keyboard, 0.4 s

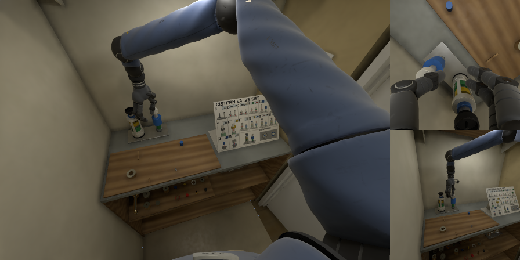R -268 526 661, 1 100 0, -48 0 -88, 43, tips 0 -32 176, 15 35 179, -15 34 178. Camera 1541, 0 70 71, 100 0 0

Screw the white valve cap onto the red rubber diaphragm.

> a16 f1 w26 z4 thumb 0 -3 1
